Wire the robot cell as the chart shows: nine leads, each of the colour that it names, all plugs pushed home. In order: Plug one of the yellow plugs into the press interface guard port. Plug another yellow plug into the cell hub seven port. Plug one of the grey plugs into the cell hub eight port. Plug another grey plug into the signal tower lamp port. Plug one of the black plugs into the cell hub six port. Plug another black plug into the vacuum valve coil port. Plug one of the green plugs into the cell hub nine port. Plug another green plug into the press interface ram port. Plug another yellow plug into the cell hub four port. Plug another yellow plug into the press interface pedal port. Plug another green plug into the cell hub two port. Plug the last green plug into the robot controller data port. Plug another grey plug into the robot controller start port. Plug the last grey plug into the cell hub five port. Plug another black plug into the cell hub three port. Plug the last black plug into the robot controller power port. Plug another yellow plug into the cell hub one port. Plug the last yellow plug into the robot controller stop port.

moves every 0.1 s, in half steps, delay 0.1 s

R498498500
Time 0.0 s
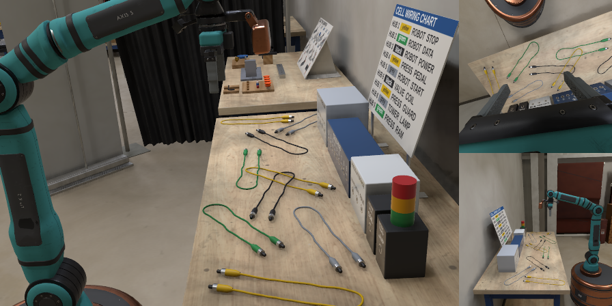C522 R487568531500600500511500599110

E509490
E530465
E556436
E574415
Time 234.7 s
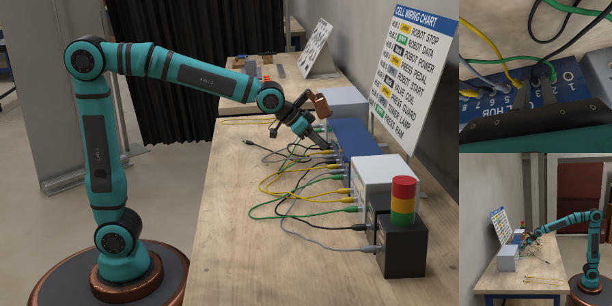C522 R562637597569572499502499600022

R460434522500466502500
R463452527500460502500
R468468530500456502500
R469470532500454502500
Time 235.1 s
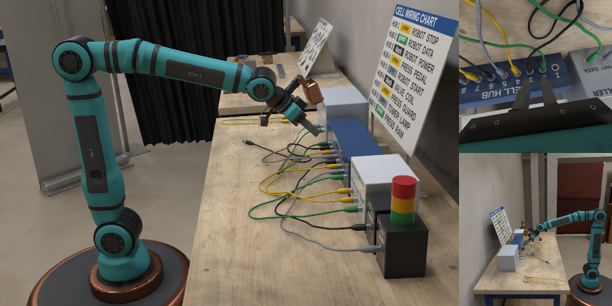C522 R555626600568573510486500599022

R469468532500454502500
R471468531499454502500
R470470530499454502500
R469474528499454502500
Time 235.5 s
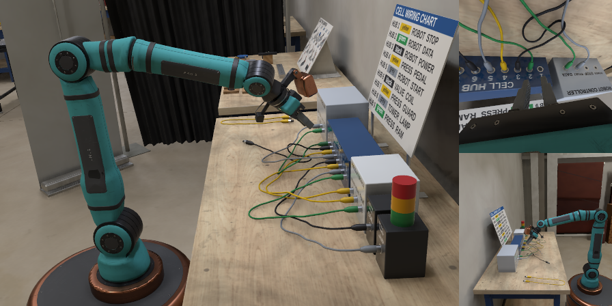C522 R550621605562574527460500592022

R469478527501454503500
R470484524501454503500
R472492522501454503500
R473496522499454502500
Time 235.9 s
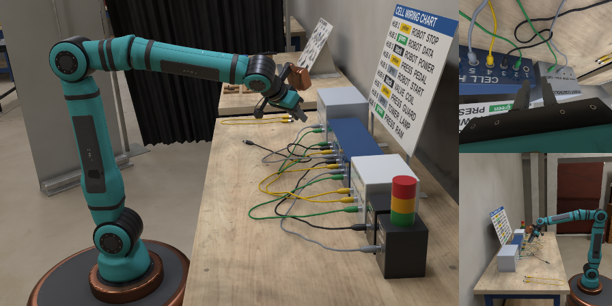C522 R545618610552575542438500578022

R473498524499454501500
R471498525499456501500
R472502523500456503500
R472502523500456503500
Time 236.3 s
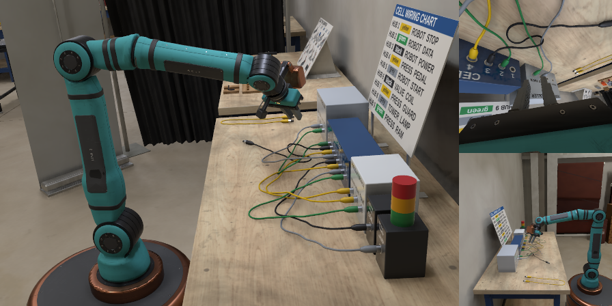C522 R541617614539575553419500559022

R472502523499454503500
R471502523498454501500
R473504522498454501500
R471504520498454501500
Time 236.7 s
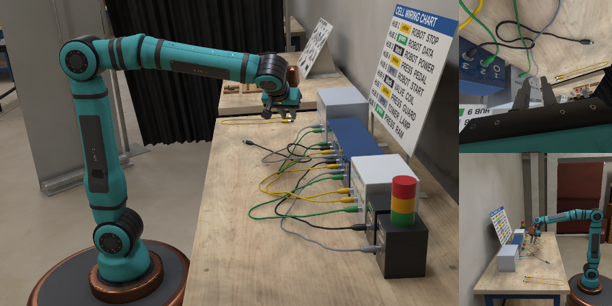C522 R537618617524576561407500536022

R471502520499454503500
R470500520499454502500
R471502521498454502500
R472502521498454500500
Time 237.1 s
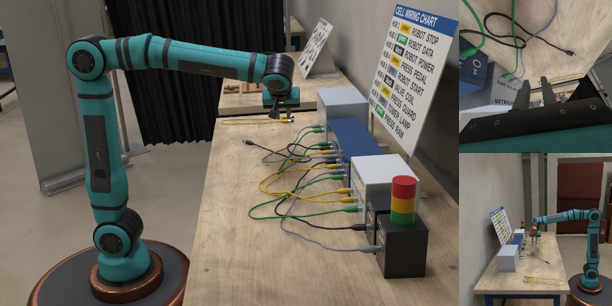C522 R532619620509577564401500514022

R473500521500456500500
R471500519500456500500
R470502519498456502500
R471502520498454502500
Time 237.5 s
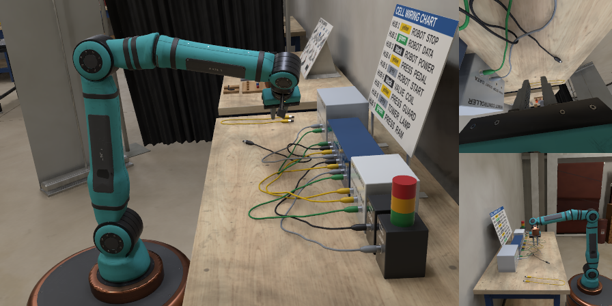C522 R527619624490577563401500484022

R471500520498454500500
R471502521498454499500
R472502519498454499500
R471504520500456500500
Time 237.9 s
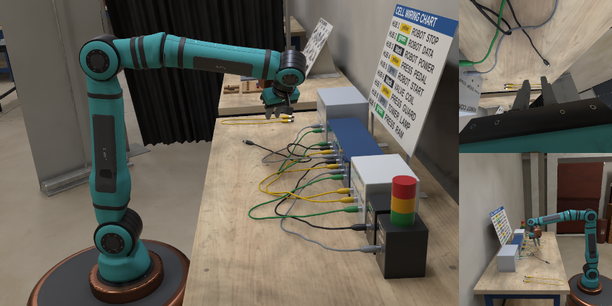C522 R523620628474578557409500459022

R474502518500458500500
R476502516500464500500
R481500513497470500500
R485500509497478500500
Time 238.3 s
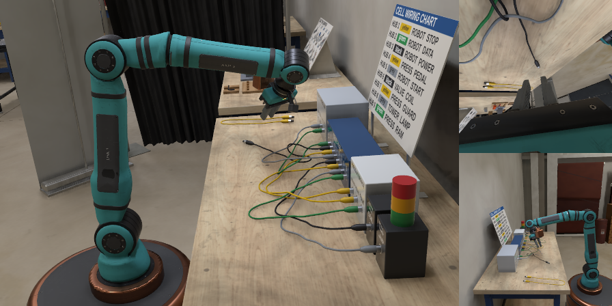C522 R519621631461579548422500438022

R490498505
R493498502500494500500
hold
hold
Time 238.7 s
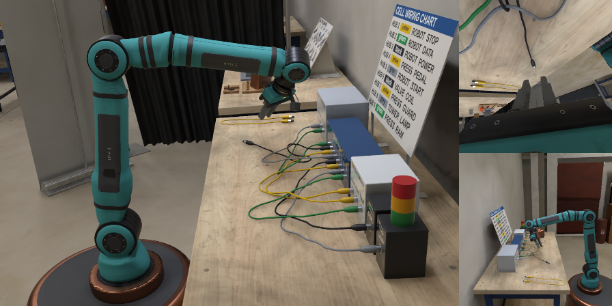C522 R517621632457579544428499430022

hold
R494506506501500501506
R489516514503500503500
R479532527504500504500
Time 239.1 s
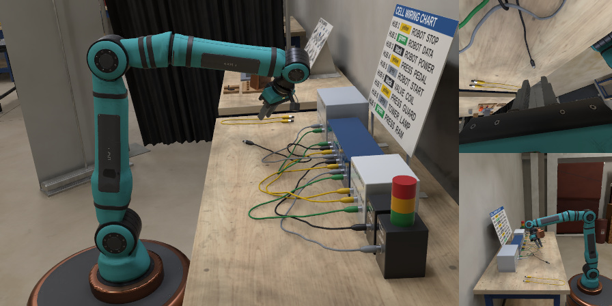C522 R517621632457579544428499430023

R472542537506500506500
R468550541509500506500
R467554543510498507500
R467554540509498508500
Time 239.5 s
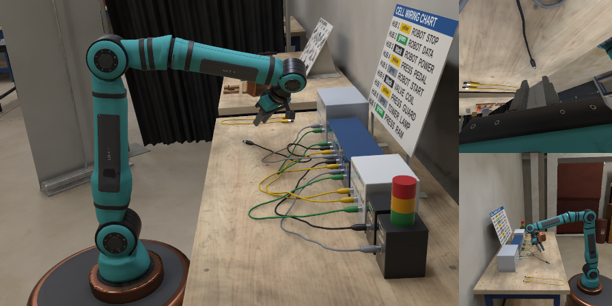C522 R512629639454576547429499430028

R468554539507500507500
R466556537507500507500
R465558536507500504500
R469556529506500503500
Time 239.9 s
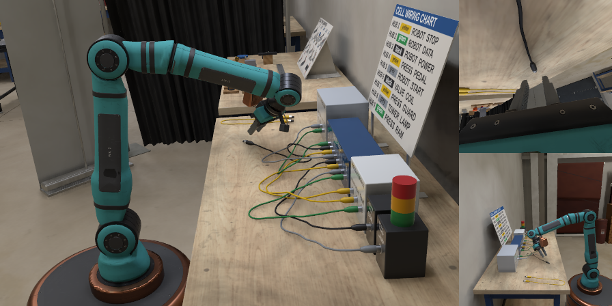C522 R507639645450571550429499430028

R476552521503500503500
R486544514
R492534509501500501500
R496518504
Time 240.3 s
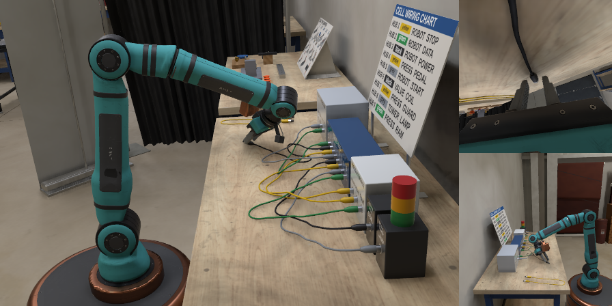C522 R503648649449569551429499430028

hold
hold
hold
R499498499500500500472
hold
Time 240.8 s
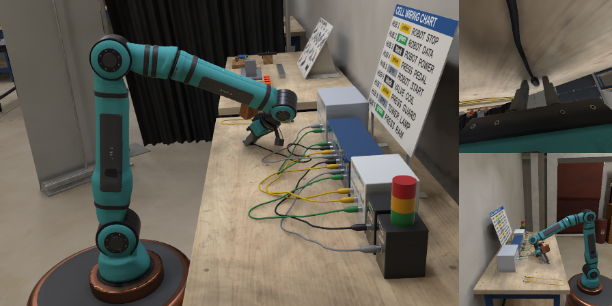C522 R503650649449569551429500430028

hold
hold
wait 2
R490486507
R483474517500502500500
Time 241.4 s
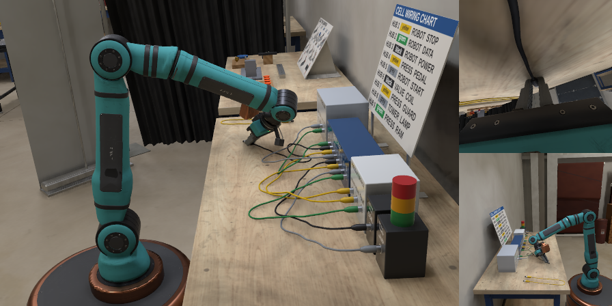C522 R503650649449569551429500430013

R479462530500512500500
R482458538500522500500
R491464541501534499500
R500474540501540499500
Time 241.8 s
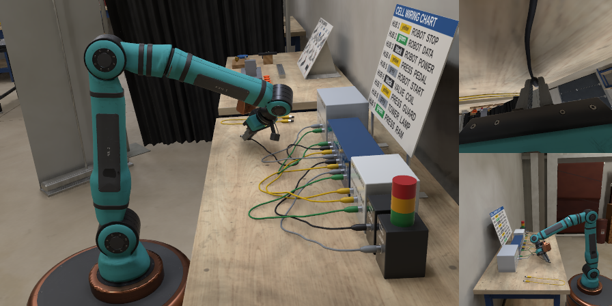C522 R501645653452569553425499433013

R507482536501544498500
R509484536501544498500
R511488535501544498500
R511488535501544498500
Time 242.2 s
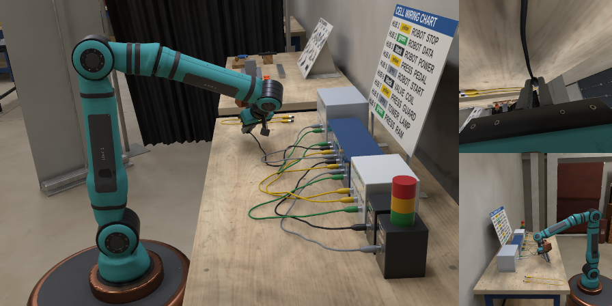C522 R501641660466569563412499453013

R510488535500546500500
R510488536500546500500
R513490533501546498500
R518490529500544498500
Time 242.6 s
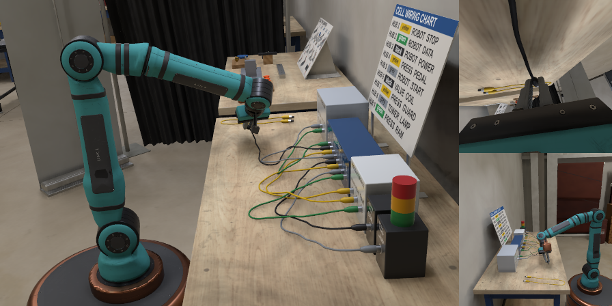C522 R503640666483570570403499477013

R523490522500544498500
R528492519500544498500
R531492515500546498500
R534492515500546498500
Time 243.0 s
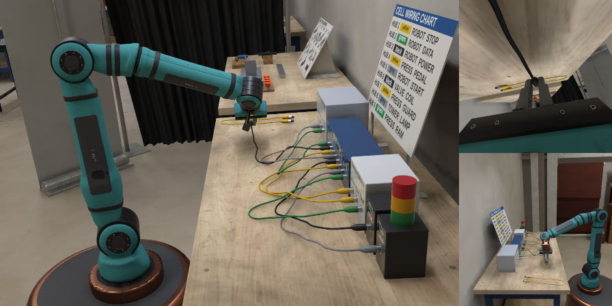C522 R507639671501570572400499502013

R537496513500546498500
R538498512502544498500
R537496510502544498500
R537494512502544499500
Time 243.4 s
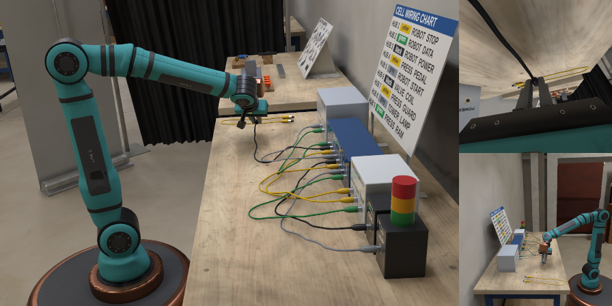C522 R513638673520570569404500528013

R534492513500546500500
R535494511499546498500
R534494509499546498500
R534494510499544498500
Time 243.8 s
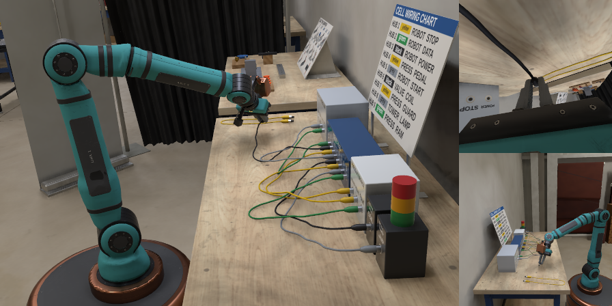C522 R520638676536570562414499552013

R536494509500544500500
R536494510499544498500
R536494510500544497500
R534494511500544497500
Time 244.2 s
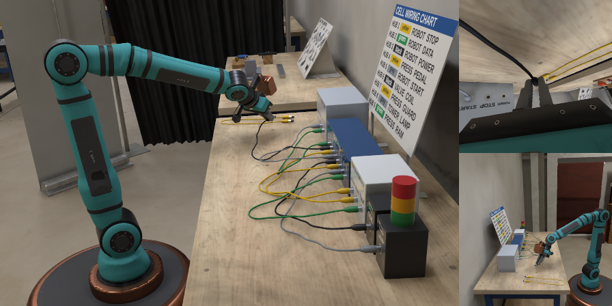C522 R526638677551570550430499572013

R537494505501544498500
R543494499501546498500
R551496495501546498500
R556498490501546498500
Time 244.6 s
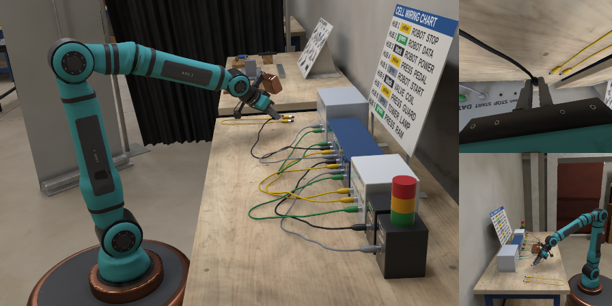C522 R532637678562570535451500587013

R561500489501544498500
R562500486501544498500
R564500485500544500500
R564500484500544500500
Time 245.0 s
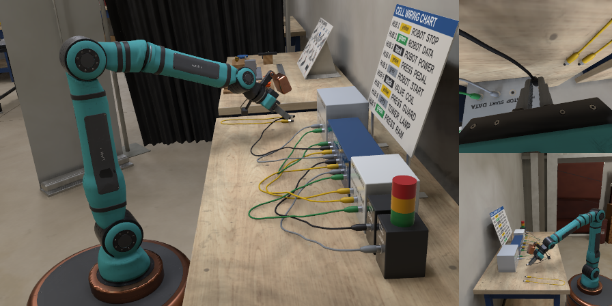C522 R543638677569569519475499597013

R566498486498540498500
R566500488498532498500
R555500494500520498500
R540500495
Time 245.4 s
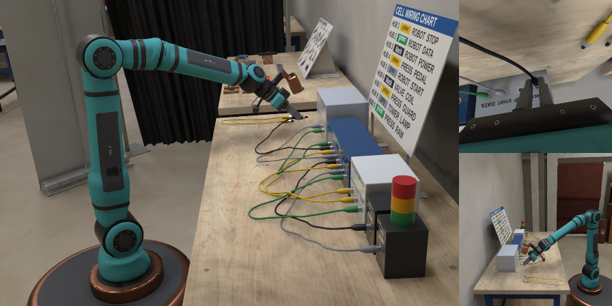C522 R554638675572569502497500600013

hold
R508496498
hold
hold
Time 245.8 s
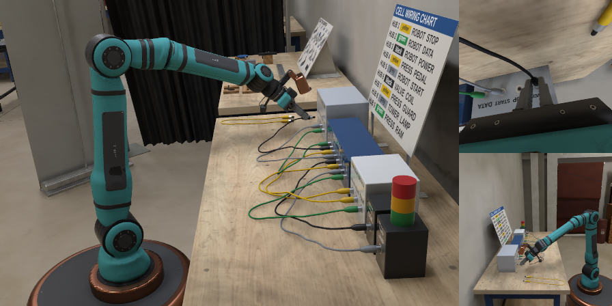C522 R559638674572569499502499600013

R498498498
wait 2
R502498498
R504498498
R508498498
